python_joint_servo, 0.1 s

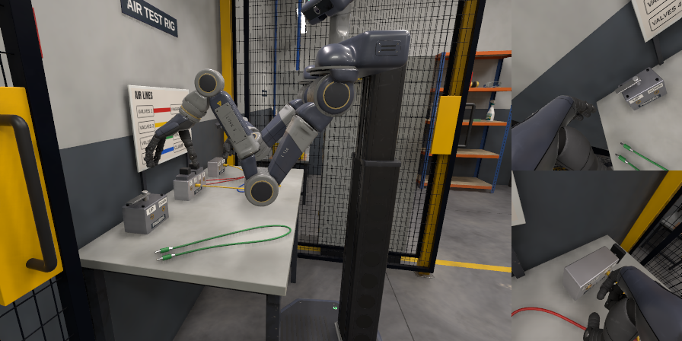R joints -10 51 72 86 -37 -68 11, 512 -486 110, 23 19 -95, 33 -94 -11, 12, tips 18 28 106, 17 66 108, 7 43 74, -10 40 64, -21 39 58. L joints 6 40 2 111 4 -114 -5, 498 237 262, 0 0 -100, -100 0 0, 96, tips 15 12 123, 21 -106 124, 4 -106 125, -13 -107 122, -28 -104 102. Torso joints 620. Base. Camera 210 941 430, 9 -96 -26, -100 -9 0
right.servo_j([-0.173, 0.883, 1.256, 1.500, -0.654, -1.195, 0.186])
right.gripper.move(0.012)
right.move_thumb(0.018, 0.028, 0.106)
right.move_index(0.017, 0.066, 0.108)
right.move_middle(0.007, 0.043, 0.074)
right.move_ring(-0.010, 0.040, 0.064)
right.move_little(-0.021, 0.039, 0.058)
left.servo_j([0.112, 0.700, 0.029, 1.941, 0.072, -1.998, -0.090])
left.gripper.move(0.096)
left.move_thumb(0.015, 0.012, 0.123)
left.move_index(0.021, -0.106, 0.124)
left.move_middle(0.004, -0.106, 0.125)
left.move_ring(-0.013, -0.107, 0.122)
left.move_little(-0.028, -0.104, 0.102)
torso.move(0.620)
base.move(0.000, 0.000, 0.000)

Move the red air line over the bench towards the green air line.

right.servo_j([-0.346, 0.741, 1.310, 1.595, -0.421, -1.156, 0.066])
right.move_thumb(0.017, 0.028, 0.106)
right.move_index(0.018, 0.066, 0.107)
right.move_middle(0.007, 0.044, 0.074)
right.move_ring(-0.010, 0.040, 0.065)
right.move_little(-0.021, 0.039, 0.059)
